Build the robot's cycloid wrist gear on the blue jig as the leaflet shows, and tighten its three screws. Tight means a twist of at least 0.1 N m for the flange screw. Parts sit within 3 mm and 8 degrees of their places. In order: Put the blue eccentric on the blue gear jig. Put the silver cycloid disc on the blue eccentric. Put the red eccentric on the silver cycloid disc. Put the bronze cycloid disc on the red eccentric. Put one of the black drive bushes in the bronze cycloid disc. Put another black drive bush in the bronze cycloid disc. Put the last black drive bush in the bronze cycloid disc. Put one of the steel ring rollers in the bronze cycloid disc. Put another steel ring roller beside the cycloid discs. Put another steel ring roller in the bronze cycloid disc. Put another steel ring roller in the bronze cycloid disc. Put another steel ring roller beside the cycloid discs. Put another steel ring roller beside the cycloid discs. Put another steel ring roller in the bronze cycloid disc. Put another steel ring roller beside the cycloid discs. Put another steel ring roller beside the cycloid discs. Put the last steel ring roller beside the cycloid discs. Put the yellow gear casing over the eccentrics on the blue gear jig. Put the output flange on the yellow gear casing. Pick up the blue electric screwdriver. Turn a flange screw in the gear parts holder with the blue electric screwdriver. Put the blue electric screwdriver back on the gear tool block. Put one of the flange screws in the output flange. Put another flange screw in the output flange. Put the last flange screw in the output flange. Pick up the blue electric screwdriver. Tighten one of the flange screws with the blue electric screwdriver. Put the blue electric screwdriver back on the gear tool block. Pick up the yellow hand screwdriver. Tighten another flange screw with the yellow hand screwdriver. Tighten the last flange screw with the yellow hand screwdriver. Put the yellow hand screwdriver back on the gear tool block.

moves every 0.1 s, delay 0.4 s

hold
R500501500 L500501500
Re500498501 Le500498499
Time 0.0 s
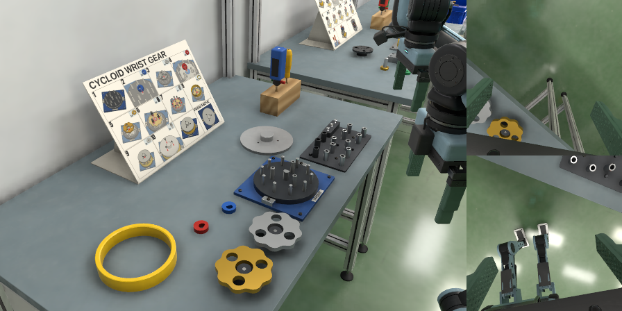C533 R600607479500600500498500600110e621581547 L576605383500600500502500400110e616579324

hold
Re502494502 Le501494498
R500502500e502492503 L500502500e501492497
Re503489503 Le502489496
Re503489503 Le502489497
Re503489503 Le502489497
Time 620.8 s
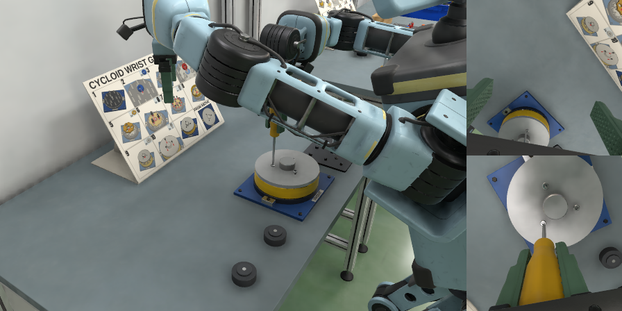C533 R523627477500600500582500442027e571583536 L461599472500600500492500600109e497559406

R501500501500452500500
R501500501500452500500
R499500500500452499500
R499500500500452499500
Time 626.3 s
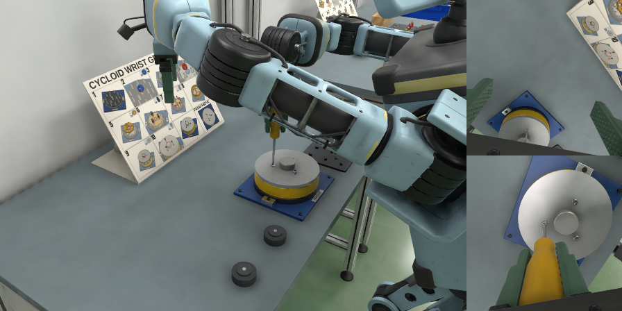C533 R523628477500600502600500497027e570586535 L461599472500600500492500600109e497559406

R499516500499529499500
R500515500499529500500
R500515501498528500500
R499516501498528499500
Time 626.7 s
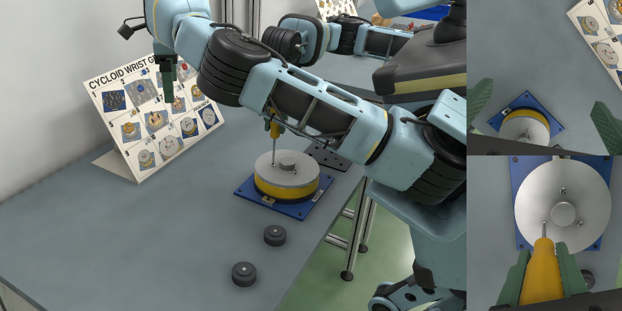C533 R523628477499600501590501457027e570586535 L461599472500600500492500600109e497559406

R499516500499529499500
R499516500499529499500
R500515500499528500500
R500516500499528500500
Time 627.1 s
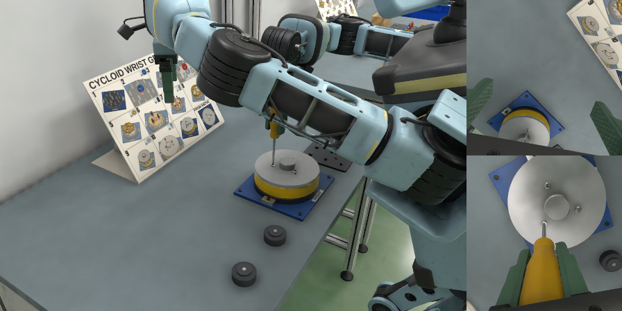C533 R523628477499600501565501424027e571586536 L461599472500600500492500600109e497559406

R499516500499528499500
R499515500499529499500
R499516500499529499500
R500516501498528500500
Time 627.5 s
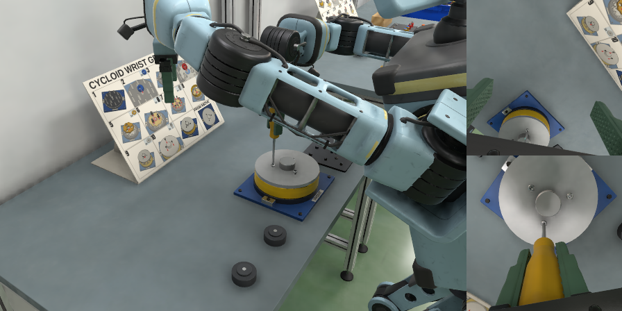C533 R523628477499600501528502404027e570586536 L461599472500600500492500600109e497559406

R500516501498528500500
R501516501498529500500
R500516499499529499500
R500516499499529499500
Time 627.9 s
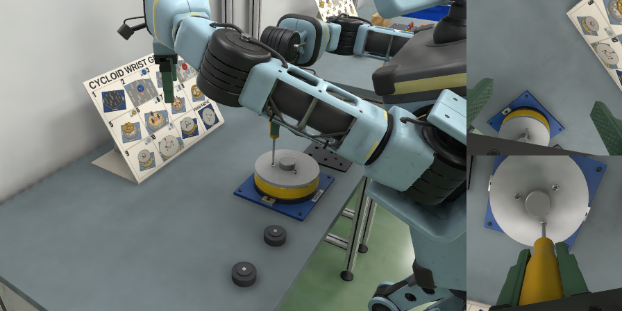C533 R522628477500600502487502401027e570586535 L461599472500600500492500600109e497559406

R500516499499528499500
R499516500498528499500
R499516500498528499500
R500516500498529500500
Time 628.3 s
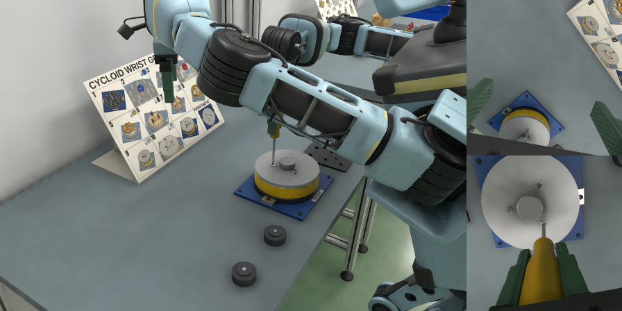C533 R523628477499600501447501415027e570586536 L461599472500600500492500600109e497559406

R500515499499529500500
R500516499499528500500
R499516500498527499500
R499516500498523499500
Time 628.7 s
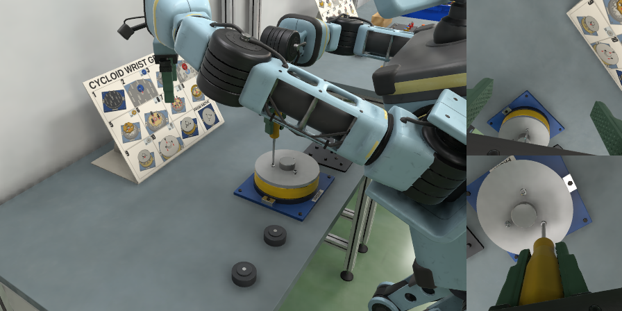C533 R523628477500600501417501444027e571586536 L461599472500600500492500600109e497559406

R500516501498517500500
R500516500499509500500
hold
hold
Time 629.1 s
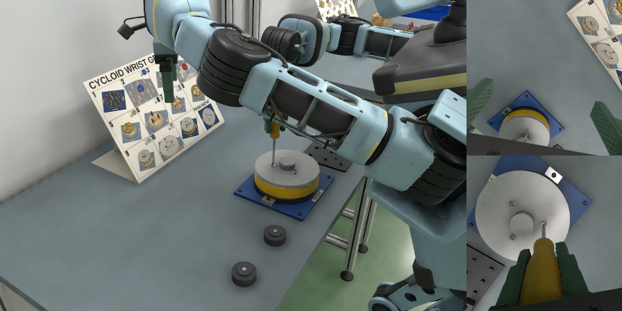C533 R523628477500600501402500481027e570586536 L462599472500600500492500600109e497559406

hold
hold
R500510500
R500505501
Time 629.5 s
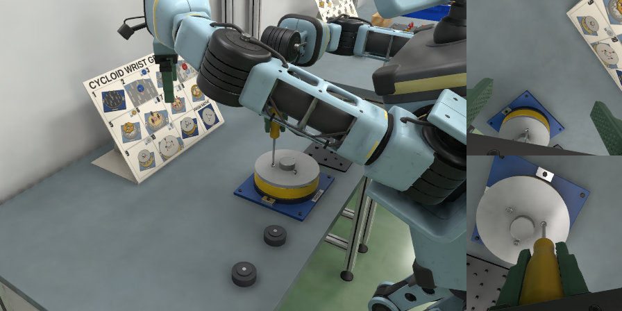C533 R523628477500600501400500492027e571587536 L461599472500600500492500600109e497559406

R499502501499496499500
R500500501499490500500e501493502
R500499500500483500500e502487502
R499499500500476500500
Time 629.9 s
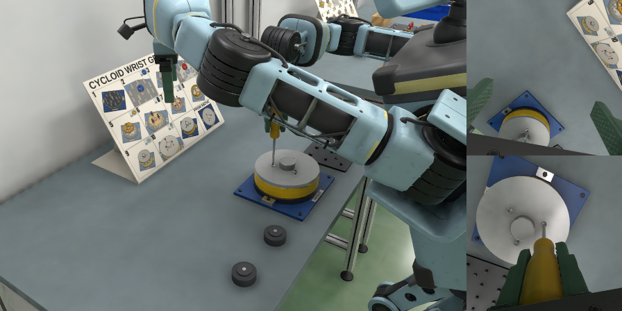C533 R523628477500600501400500491027e571587536 L461599472500600500492500600109e497559406

R499500499500464500500
R500502499500455500500
R500500499500450500500
R499500499500449500500
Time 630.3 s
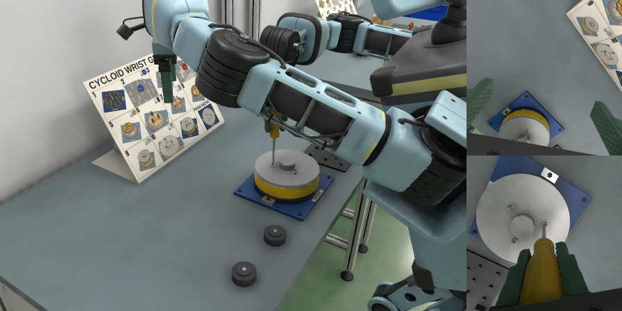C533 R523627478500600500404500473027e571583536 L461598472500600500492500600109e497559406

R500501500500449500500
R500501500500449500500
R500501499500449500500
R500501499500449500500
